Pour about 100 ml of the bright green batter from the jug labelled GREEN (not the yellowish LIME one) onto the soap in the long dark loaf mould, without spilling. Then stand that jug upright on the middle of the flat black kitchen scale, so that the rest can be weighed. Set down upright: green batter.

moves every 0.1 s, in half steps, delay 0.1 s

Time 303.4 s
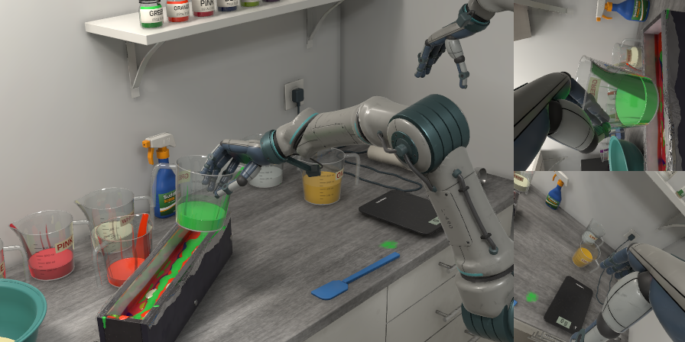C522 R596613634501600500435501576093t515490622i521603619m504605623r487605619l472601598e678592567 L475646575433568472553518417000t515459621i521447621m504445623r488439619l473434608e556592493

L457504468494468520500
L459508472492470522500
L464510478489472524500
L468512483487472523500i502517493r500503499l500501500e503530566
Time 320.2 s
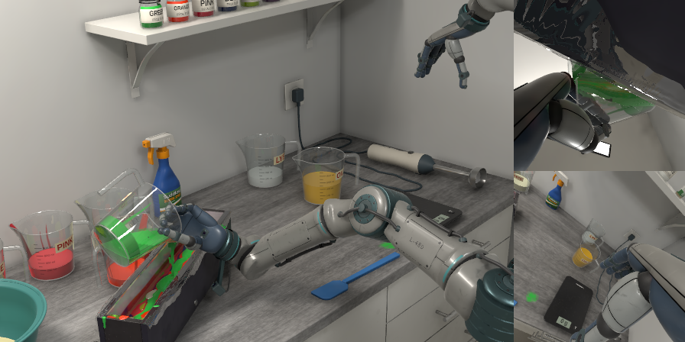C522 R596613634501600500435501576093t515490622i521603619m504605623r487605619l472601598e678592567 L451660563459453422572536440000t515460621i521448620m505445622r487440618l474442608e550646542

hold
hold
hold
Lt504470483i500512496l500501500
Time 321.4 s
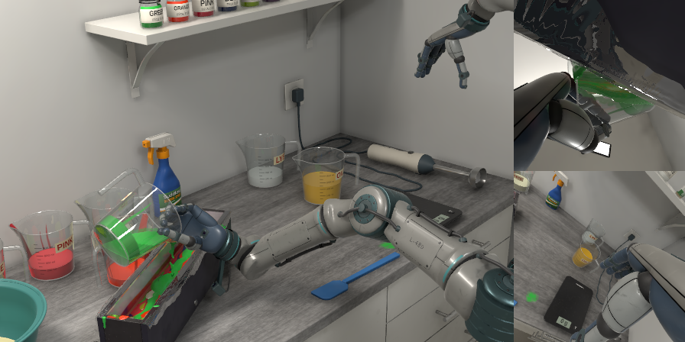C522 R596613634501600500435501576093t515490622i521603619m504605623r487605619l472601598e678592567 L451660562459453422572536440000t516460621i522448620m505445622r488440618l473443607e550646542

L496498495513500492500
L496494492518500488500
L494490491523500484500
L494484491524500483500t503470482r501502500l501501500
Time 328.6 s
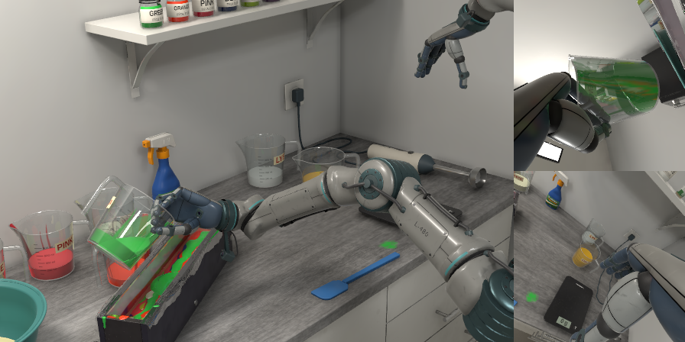C522 R596613634501600500435501576093t515490622i521603619m504605623r487605619l472601598e678592567 L448657559452490413580536452000t516460621i522448620m504445622r488441618l473444607e551631538

hold
hold
hold
hold
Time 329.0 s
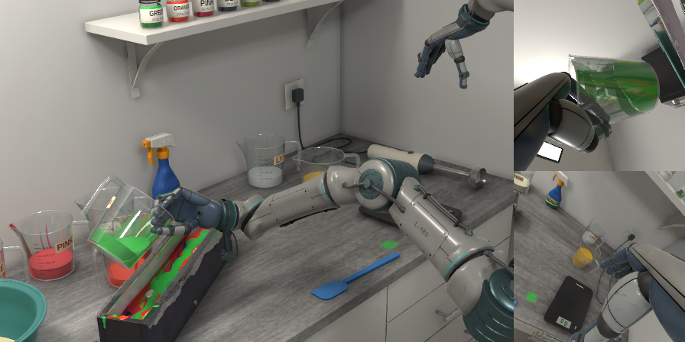C522 R596613634501600500435501576093t515490622i521603619m504605623r487605619l472601598e678592567 L448657559452491413580536452000t516460621i522448620m504445622r488441618l473444607e551631538

hold
hold
Ll502501500
hold
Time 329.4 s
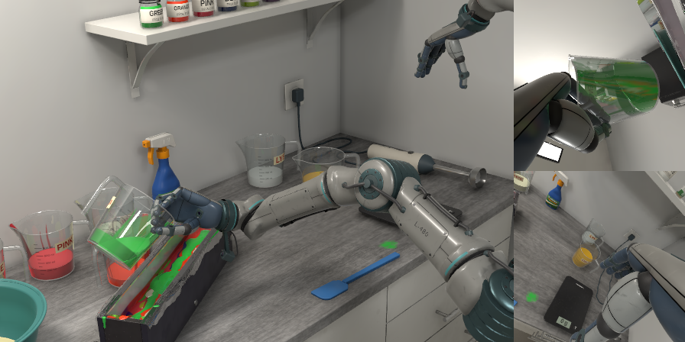C522 R596613634501600500435501576093t515490622i521603619m504605623r487605619l472601598e678592567 L448657559452491413580536452000t516460621i522448620m504445622r488441618l473444607e551631538

hold
hold
hold
hold
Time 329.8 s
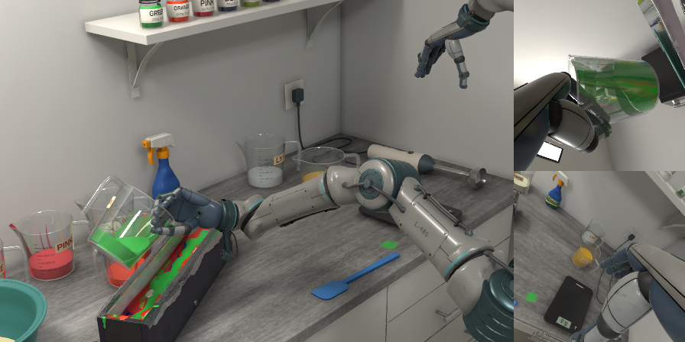C522 R596613634501600500435501576093t515490622i521603619m504605623r487605619l472601598e678592567 L448657559452490413580536452000t516460621i522448620m504445622r488441618l474444607e551631538

hold
hold
Ll500501500
hold
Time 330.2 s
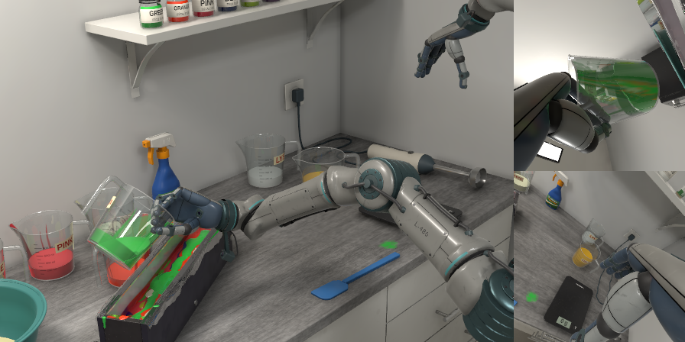C522 R596613634501600500435501576093t515490622i521603619m504605623r487605619l472601598e678592567 L448657559452491413580536452000t516460621i522448620m504445622r488441618l474444607e551631538

hold
hold
hold
hold
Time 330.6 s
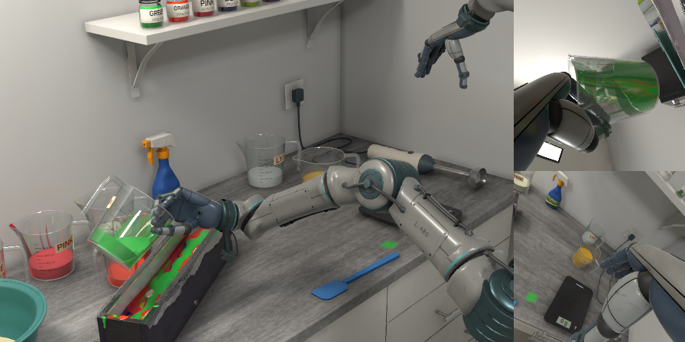C522 R596613634501600500435501576093t515490622i521603619m504605623r487605619l472601598e678592567 L448657559452491413580536452000t516460621i522448620m504445622r488441618l473444607e551631538

hold
hold
hold
hold
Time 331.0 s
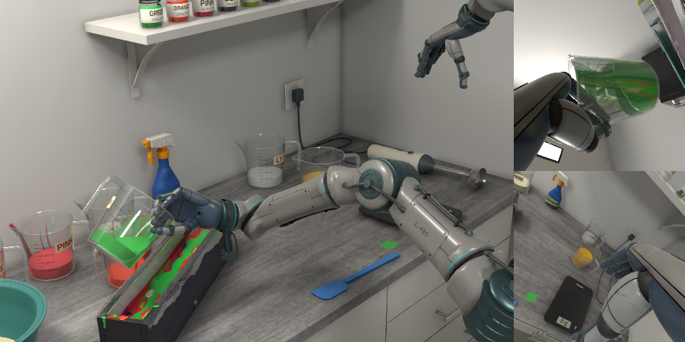C522 R596613634501600500435501576093t515490622i521603619m504605623r487605619l472601598e678592567 L448657559452491413580536452000t516460621i522448620m504445622r488441618l473444607e551631538

hold
hold
L500500500498500503500
L500500500495500504500e494504498
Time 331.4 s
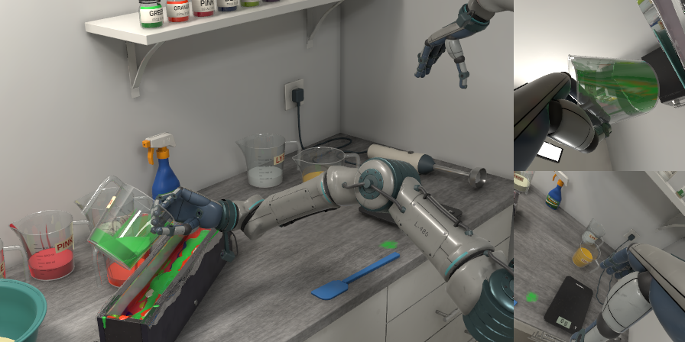C522 R596613634501600500435501576093t515490622i521603619m504605623r487605619l472601598e678592567 L448657559452490413580536452000t516460621i522448620m504445622r488441618l473444607e551631538

L501502503488502506500
L499504504483502510500
L502508508482502512500
L500508510479502512500
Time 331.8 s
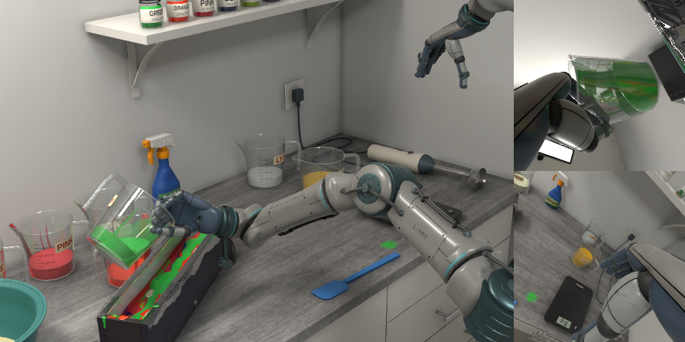C522 R596613634501600500435501576093t515490622i521603619m504605623r487605619l472601598e678591567 L448658560452479415578535448000t516460621i522448620m504445622r488441618l473444607e550634539

L502508508479500512500
L503508507479500512500
L503506507482502512500
L504504505485500511500
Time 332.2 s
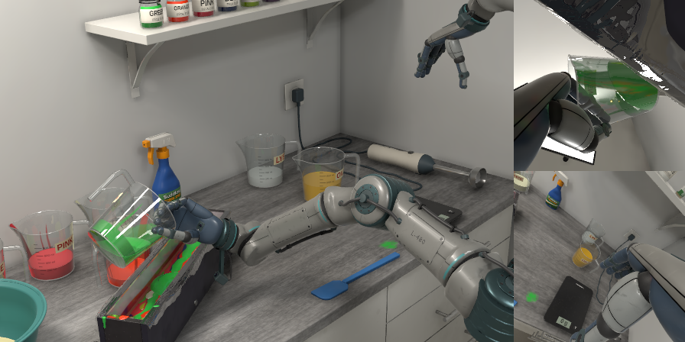C522 R596613634501600500435501576093t515490622i521603619m504605623r487605619l472601598e678591567 L448659562454462419574533442000t516460621i522448620m504445622r488441618l473444607e550641540

L505500506488500511500
L505498503490500510500
L505496503492500509500
L503496502492500509500
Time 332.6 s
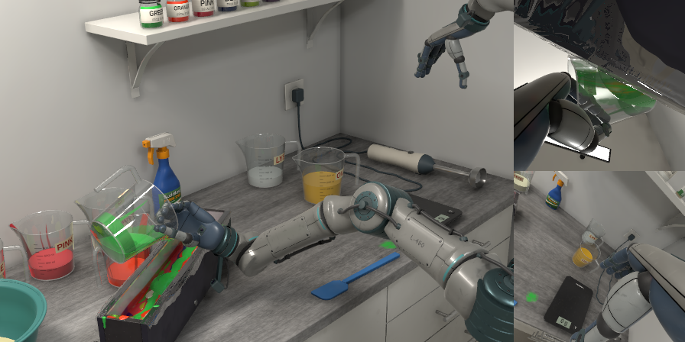C522 R596613635501600500435501576093t515490622i521603619m504605623r487605619l472601598e678591567 L449659563457452423572533439000t516460621i522448620m504445622r488441618l473444607e550645541

L503494502494500508500
L502496501497500505500
hold
L500500500499500502500
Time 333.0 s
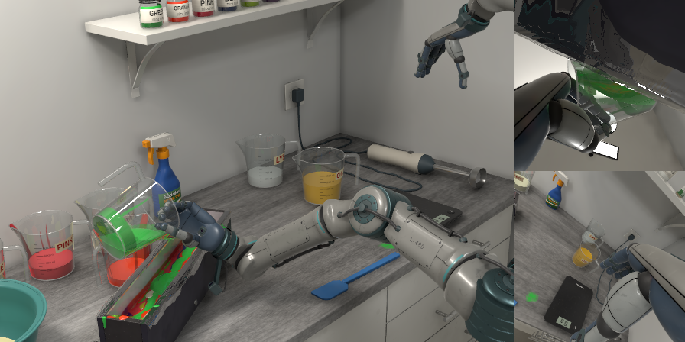C522 R596613634501600500435501576093t515490622i521603619m504605623r487605619l472601598e678591567 L450658564459447425571534438000t516460621i522448620m504445622r488441618l473444607e549647542

hold
L501498498
hold
hold
